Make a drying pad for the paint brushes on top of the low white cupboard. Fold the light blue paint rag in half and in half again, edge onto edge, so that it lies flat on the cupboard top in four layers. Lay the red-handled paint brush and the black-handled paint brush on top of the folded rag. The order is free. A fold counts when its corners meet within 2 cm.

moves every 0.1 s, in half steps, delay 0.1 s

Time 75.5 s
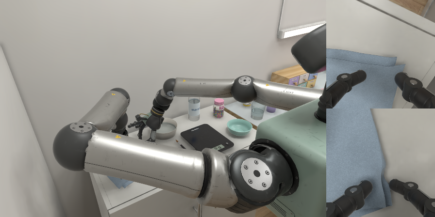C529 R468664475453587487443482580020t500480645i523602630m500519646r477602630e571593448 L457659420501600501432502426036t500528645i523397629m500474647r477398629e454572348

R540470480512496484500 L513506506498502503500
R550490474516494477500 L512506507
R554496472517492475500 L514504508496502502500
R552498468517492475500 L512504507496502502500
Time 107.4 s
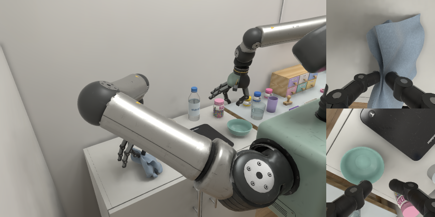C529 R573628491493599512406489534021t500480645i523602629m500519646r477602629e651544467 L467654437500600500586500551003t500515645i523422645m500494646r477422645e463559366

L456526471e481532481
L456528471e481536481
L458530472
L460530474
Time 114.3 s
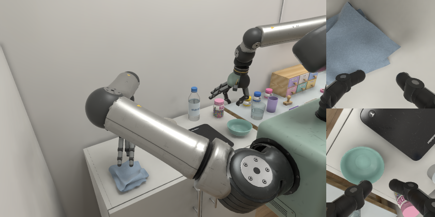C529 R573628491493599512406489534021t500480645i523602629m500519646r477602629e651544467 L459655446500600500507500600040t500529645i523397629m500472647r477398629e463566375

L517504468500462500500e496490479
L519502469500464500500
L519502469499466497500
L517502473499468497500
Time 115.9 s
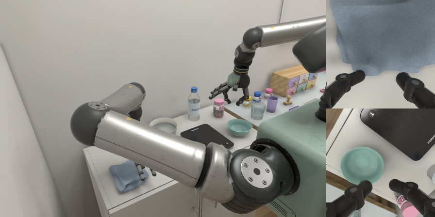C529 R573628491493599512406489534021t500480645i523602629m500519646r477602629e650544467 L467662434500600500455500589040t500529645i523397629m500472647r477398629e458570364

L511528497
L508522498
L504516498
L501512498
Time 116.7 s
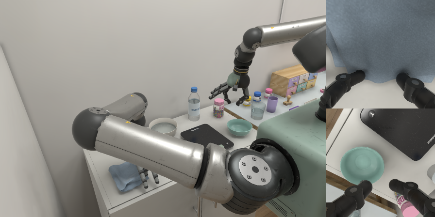C529 R573628491493599512406489534021t500480645i523602629m500519646r477602629e651544467 L469671434500600500455500590040t500529645i523397629m500472647r477398629e457574365

hold
L504498498t500497500m500503500e503496507
L505498496t500495500m500505500e502494504
L504498493
L504498493t500495500m500505500
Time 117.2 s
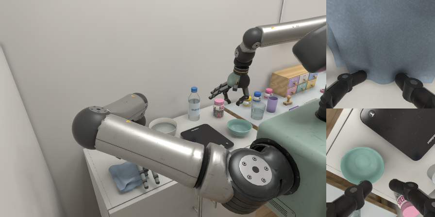C529 R573628491493599512406489534021t500480645i523602629m500519646r477602629e650544467 L469671433500600500455500589034t500527645i523397629m500475647r477398629e457573365

L504498493t500495500m500505500
L504498493t500495500m500505500
L504498493t500495500m500505500
L504498493t500495500m500505500
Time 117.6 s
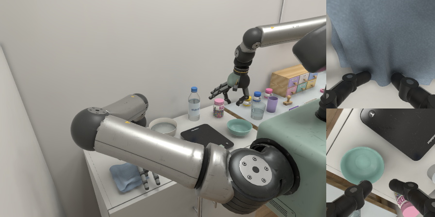C529 R573628491493599512406490534021t500480645i523602629m500519646r477602629e650544467 L470671432500600500455500590023t500522645i523397629m500481647r477398629e457573364

L506498494t500495500m500505500
L506498494t500495500m500505500
L504498493t500495500m500505500
L503498495t500495500m500505500
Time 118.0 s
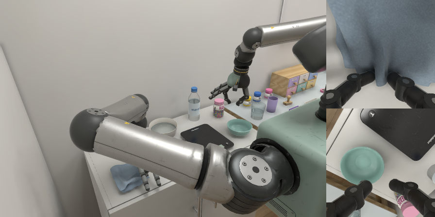C529 R573628491493599512406489534021t500480645i523602629m500519646r477602629e650544467 L470671431500600500455500590013t500517645i523397629m500486647r477398629e457573363

L503498495t500495500m500505500
L503498495t500495500m500506500
Lt500494500m500507499
Lt500494500m500508499
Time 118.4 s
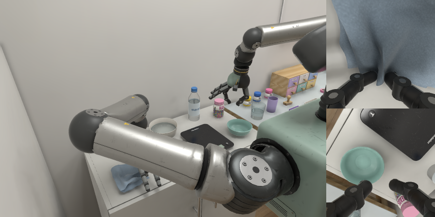C529 R573628491493599512406489534021t500480645i523602629m500519646r477602629e650544467 L471671430500600500455500589007t500513645i523397629m500488648r477398629e456573362

Lt500498499m500505498
Lt500494497i500501501m500511495r500502502
Lt500490496i500504504m500516493r500506505
Lt500490496i500508506m500516493
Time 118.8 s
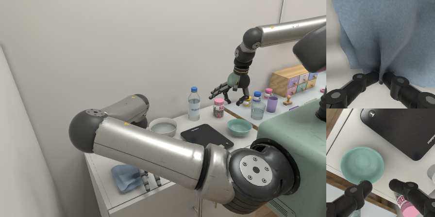C529 R573628491493599512406489534021t500480645i523602629m500519646r477602629e650544467 L471671430500600500455500589002t500511645i523398630m500492647r477398630e456573362

Lt500490496i500507506r500506505
Li500506505r500506505
Li500507505r500507505
L501494498500498500500r500507505
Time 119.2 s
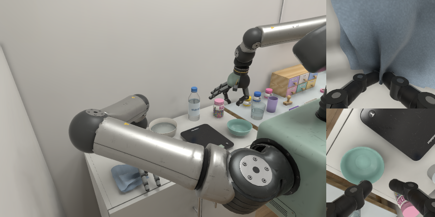C529 R573628491493599512406489534021t500480645i523602629m500519646r477602629e650544467 L471671430500600500455500590001t500511645i523406636m500492647r477406636e456573362

L501490498500494500500r500507504
L498484496500492500500i500505503r500507504
L496482495500490500500i500505503r500506504
L492486493500488500500i500505503r500506503
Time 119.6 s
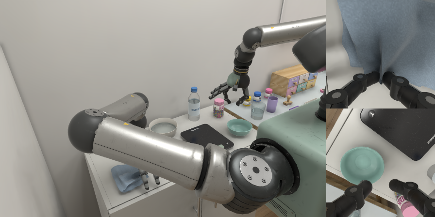C529 R573628491493599512406490534021t500480645i523602629m500519646r477602629e650544467 L470668430500600500451500587001t500511645i523412641m500493647r477414641e456573362

L491492492500488500500
L491494495500490500500i500503501r500502501
L493496496500492500500r500503501
L498496496i500502501
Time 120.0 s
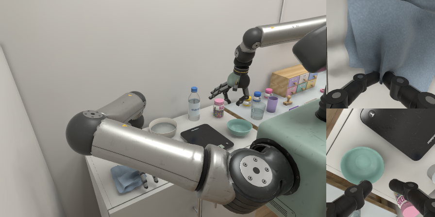C529 R573628491493599512406489534021t500480645i523602629m500519646r477602629e651544467 L468667429500600500444500583000t500511645i523417643m500493647r477419644e456572360

L499498497499498502500i500504502
L501498498r500501500
L503498499500500500500i500502501
Li500501500
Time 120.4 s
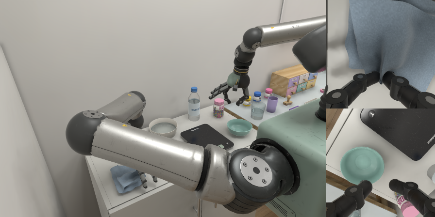C529 R573628491493599512406489534021t500480645i523602629m500519646r477602629e650544467 L468667428500600500443500582000t500511645i523421645m500493647r477422645e456572360

L500494496i500501500
L498488492
L497484489
L497482489
L497482489
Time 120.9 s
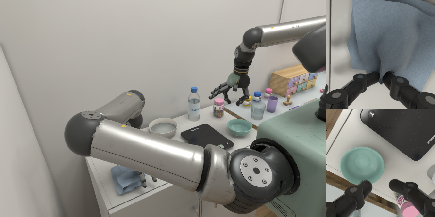C529 R573628491493599512406490534021t500480645i523602629m500519646r477602629e650544467 L467665427500600500443500582000t500511645i523422645m500493647r477422645e456572358

L498484492
L499486495
L499488495
hold
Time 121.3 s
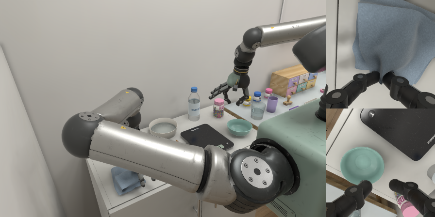C529 R573628491493599512406489534021t500480645i523602629m500519646r477602629e650544467 L466662426500600500443500582000t500511645i523422645m500493647r477422645e456571356

hold
hold
hold
L498486499e505488503
L494470499e509472501
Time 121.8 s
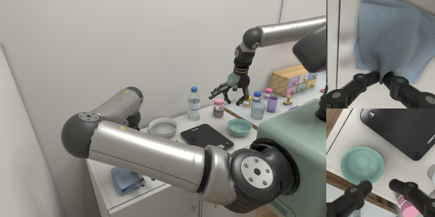C529 R573628491493599512406490534021t500480645i523602629m500519646r477602629e650544467 L466661425500600500443500582000t500511645i523422645m500493647r477422645e456571355

L489454498500502500500e511464497
L488444497500504500500e512466496
L487438499e514466497
L487434499499502502500e519456500
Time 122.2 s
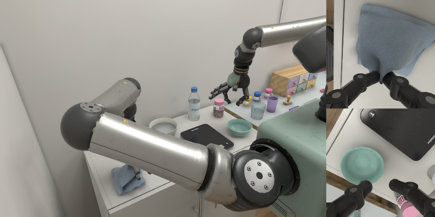C529 R573628491493599512406490534021t500480645i523602629m500519646r477602629e650544467 L463651425500600500445500583000t500511645i523422645m500493647r477422645e458564354

L492432502499504502500e523450505
L497434505e526448507
L503436511500502500500e528454512
L511434516500502500500e532452517
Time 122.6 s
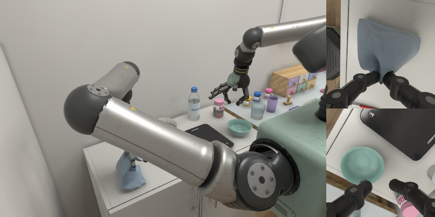C529 R573628491493599512406490534021t500480645i523602629m500519646r477602629e650544467 L461637426500600500446500584000t500511645i523422645m500493647r477422645e462554353

L519438519500502500500e534452521
L524440519500504500500e532458524
L525440520e534462525
L527442521500502500500e543456526
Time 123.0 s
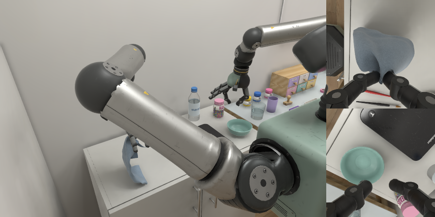C529 R573628491493599512406490534021t500480645i523602629m500519646r477602629e650544467 L465624430500600500448500585000t500511645i523422645m500493647r477422645e469544356

L529442525500502500500e543458526
L534444525
L538452525e538472530
L541458525500502500500e546468528
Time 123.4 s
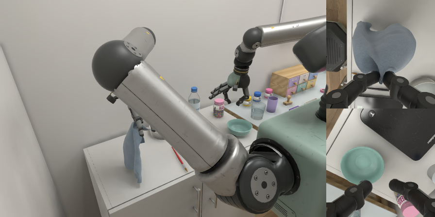C529 R573628491493599512406489534021t500480645i523602629m500519646r477602629e650544467 L471612436500600500449500586000t500511645i523422645m500493647r477422645e477536360

L539460524e545470527
L536466522
L529476518
L522484511
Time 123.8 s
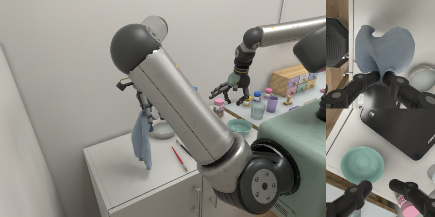C529 R573628491493599512406489534021t500480645i523602629m500519646r477602629e650544467 L479604441500600500449500586000t500511645i523422645m500493647r477422645e486530365

L510490503
hold
hold
hold
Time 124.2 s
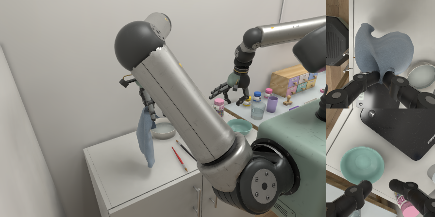C529 R573628491493599512406489534021t500480645i523602629m500519646r477602629e650544467 L481603443500600500449500586000t500511645i523422645m500493647r477422645e488529367

hold
hold
hold
hold
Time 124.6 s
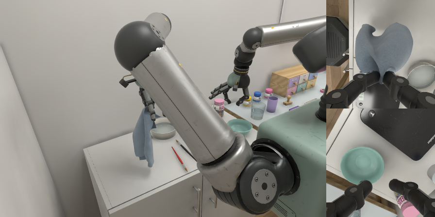C529 R573628491493599512406489534021t500480645i523602629m500519646r477602629e650544467 L481603442500600500449500586000t500511645i523422645m500493647r477422645e488529367

hold
hold
hold
hold
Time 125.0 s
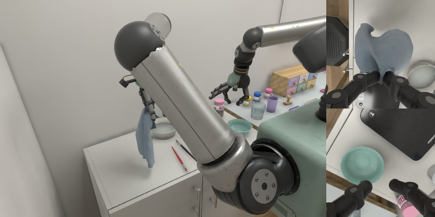C529 R573628491493599512406489534021t500480645i523602629m500519646r477602629e650544467 L481603442500600500449500586000t500511645i523422645m500493647r477422645e488529367

hold
hold
hold
hold
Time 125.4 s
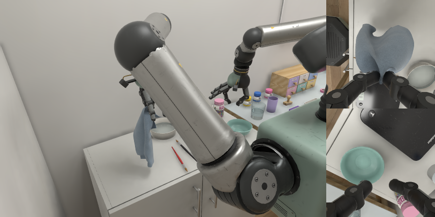C529 R573628491493599512406489534021t500480645i523602629m500519646r477602629e650544467 L481603442500600500449500586000t500511645i523422645m500493647r477422645e488529367

hold
hold
hold
hold
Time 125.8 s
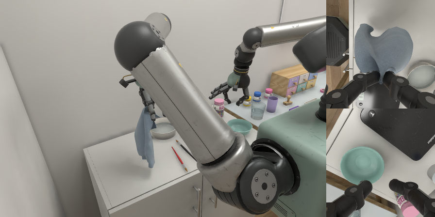C529 R573628491493599512406489534021t500480645i523602629m500519646r477602629e650544467 L481603442500600500449500586000t500511645i523422645m500493647r477422645e488529367

hold
hold
hold
hold
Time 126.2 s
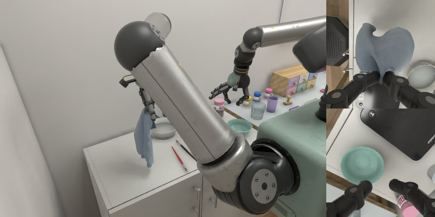C529 R573628491493599512406489534021t500480645i523602629m500519646r477602629e650544467 L481603442500600500449500586000t500511645i523422645m500493647r477422645e488529367

hold
hold
hold
hold
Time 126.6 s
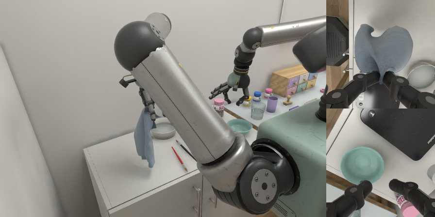C529 R573628491493599512406489534021t500480645i523602629m500519646r477602629e650544467 L481603442500600500449500586000t500511645i523422645m500493647r477422645e488529367

hold
hold
hold
hold
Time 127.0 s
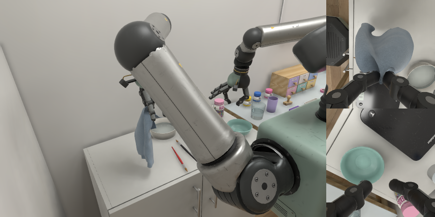C529 R573628491493599512406489534021t500480645i523602629m500519646r477602629e650544467 L481603442500600500449500586000t500511645i523422645m500493647r477422645e488529367

hold
hold
hold
hold
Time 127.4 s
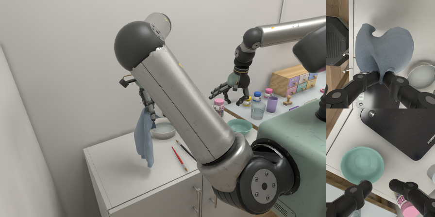C529 R573628491493599512406489534021t500480645i523602629m500519646r477602629e650544467 L481603442500600500449500586000t500511645i523422645m500493647r477422645e488529367

hold
hold
hold
L486498496
L469498493501502503500
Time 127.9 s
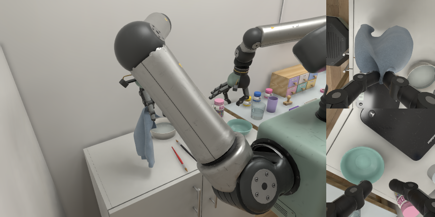C529 R573628491493599512406489534021t500480645i523602629m500519646r477602629e650544467 L481603442500600500449500586000t500511645i523422645m500493647r477422645e488529367

L452500490
L441500490501504505500
L433500488501504505500
L432500489501504505500
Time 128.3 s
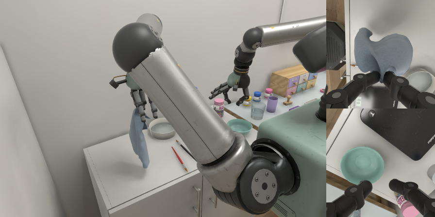C529 R573628491493599512406489534021t500480645i523602629m500519646r477602629e650544467 L471603441498600500451499587000t500511645i523422645m500493647r477422645e487529366

L430500488501504505500
L430500488503504507500e486514508
L428498487503504507500e479522508
L428500487501504505500e477524514
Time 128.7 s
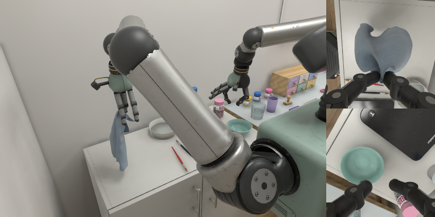C529 R573628491493599512406489534021t500480645i523602629m500519646r477602629e651544467 L456603439495600502454496589001t500511645i523422645m500493647r477422645e484531366

L430502488501506505500e478526517
L438508491501506505500e478526513
L469526498501506505500
L506546506501506503500
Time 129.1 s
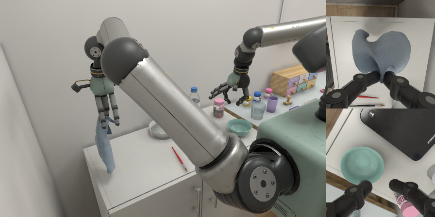C529 R573628491493599512406489534021t500480645i523602629m500519646r477602629e651544467 L440604437492600503458494590001t500511645i523422645m500493647r477422645e479537368

L537550513500504500500
L553544516498504499500
L559538519499506497500
L561538518499504497500
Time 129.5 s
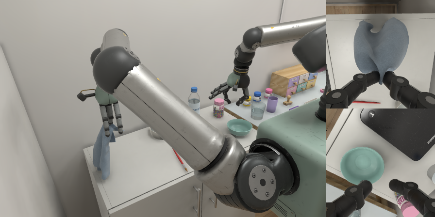C529 R573628491493599512406490534021t500480645i523602629m500519646r477602629e651544467 L445614440491600503461494592000t500511645i523422645m500493647r477422645e475540367

L560540517498504496500
L557542518498504496500
L557544518499504495500
L553544516500506496500
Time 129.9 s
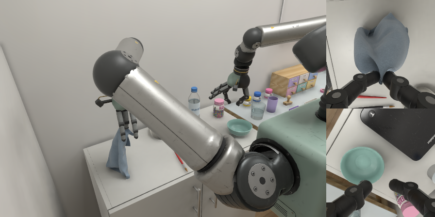C529 R573628491493599512406489534021t500480645i523602629m500519646r477602629e651544467 L458624444493600501464496593000t500511645i523422645m500493647r477422645e474543369

L552546515499506497500
L552550515499504497500
L550550514500504496500e501518526
L547552514500504496500
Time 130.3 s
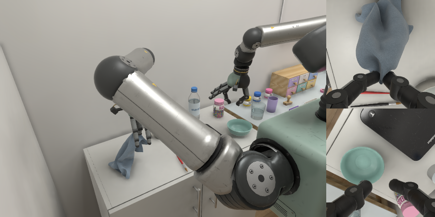C529 R573628491493599512406489534021t500480645i523602629m500519646r477602629e650544467 L469634448496600501468498595000t500511645i523422645m500493647r477422645e473547374

L544554512499502497500
L542556511499502497500
L536552510499502497500
L532542510499502497500
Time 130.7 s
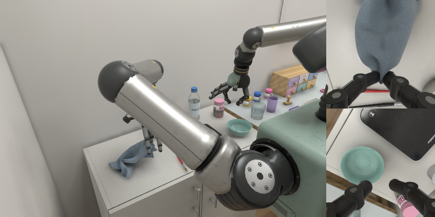C529 R573628491493599512406489534021t500480645i523602629m500519646r477602629e651544467 L479647451498600500470499595000t500511645i523422645m500493647r477422645e473552379

L525532506
L519524504501502498500
L511512502
L503502499
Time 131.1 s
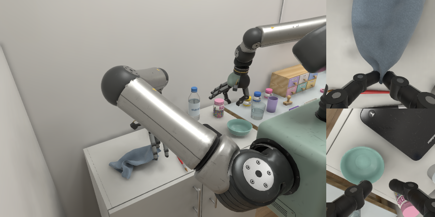C529 R573628491493599512406489534021t500480645i523602629m500519646r477602629e651544467 L484655453500600500471500596000t500511645i523422645m500493647r477422645e473556384

hold
hold
L492482498500504500500
L483466497502506501500
L474448496503508502500
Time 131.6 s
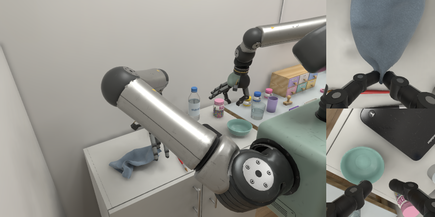C529 R573628491493599512406489534021t500480645i523602629m500519646r477602629e651544467 L484654453500600500473500596000t500511645i523422645m500493647r477422645e473556383

L470438496502512504500
L464432497501514503500
L464428497501514503500
L464428497502514504500
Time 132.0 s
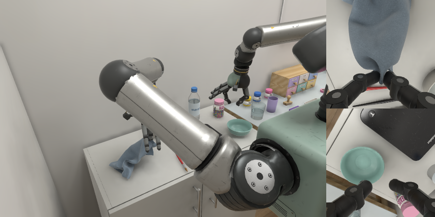C529 R573628491493599512406489534021t500480645i523602629m500519646r477602629e651544467 L477642453498600502481498598000t500511645i523422645m500493647r477422645e474550379

L462426498502514504500
L460428497501514505500
L456432499503516507500
L455436501503516507500
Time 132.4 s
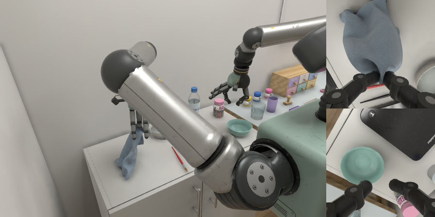C529 R573628491493599512406489534021t500480645i523602629m500519646r477602629e651544467 L468626453496600503491496600000t500511645i523422645m500493647r477422645e477543376

L451436501503516507500
L447440503503518507500
L443440505505520508500
L443444505504518509500
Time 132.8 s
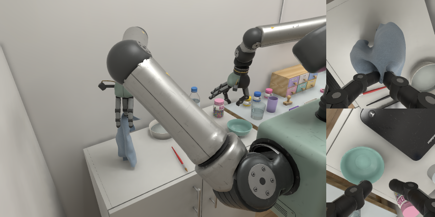C529 R573628491493599512406489534021t500480645i523602629m500519646r477602629e651544467 L457612453493600507504494600000t500511645i523422645m500493647r477422645e481539375

L441448504504518509500
L435460507504518509500
L428474511504518509500
L434490512502516508500
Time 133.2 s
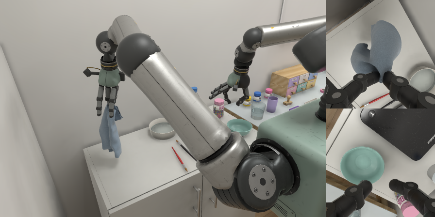C529 R573628491493599512406489534021t500480645i523602629m500519646r477602629e651544467 L444602455488599511519491598000t500510645i523422645m500493647r477422645e486537379

L447500510501514505500
L464500506502510504500
L476500502502506504500
L489498498
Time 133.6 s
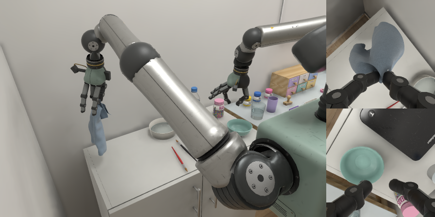C529 R573628491493599512406490534021t500480645i523602629m500519646r477602629e651544467 L431601458486598514529491595000t500510645i523422645m500493647r477422645e485544388

hold
L503498499499500502500
hold
L504500498
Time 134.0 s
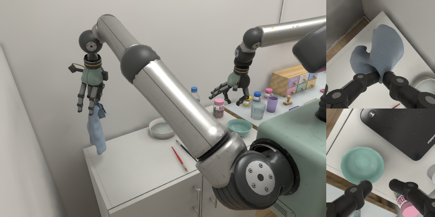C529 R573628491493599512406489534021t500480645i523602629m500519646r477602629e651544467 L429600459485598514531491595000t500510645i523422645m500493647r477422645e485546390

hold
hold
hold
hold
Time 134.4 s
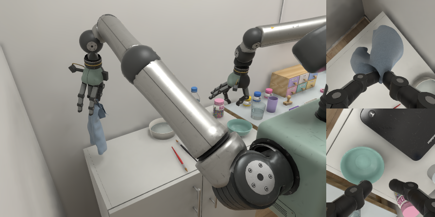C529 R573628491493599512406489534021t500480645i523602629m500519646r477602629e651544467 L429601459485598514531491595000t500510645i523422645m500493647r477422645e485546390

hold
L505500496
hold
hold
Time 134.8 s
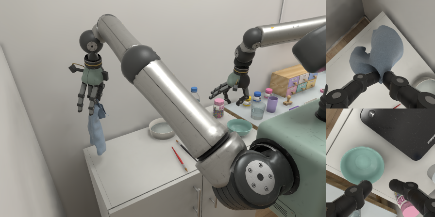C529 R573628491493599512406489534021t500480645i523602629m500519646r477602629e651544467 L430601459485598514531491595000t500510645i523422645m500493647r477422645e485546389

hold
hold
hold
hold
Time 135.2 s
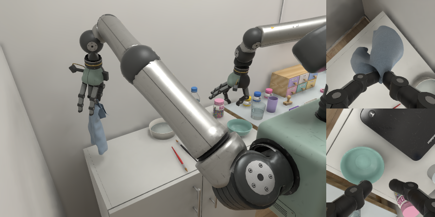C529 R573628491493599512406489534021t500480645i523602629m500519646r477602629e651544467 L430601459485598514531491595000t500510645i523422645m500493647r477422645e485546389

hold
hold
hold
hold
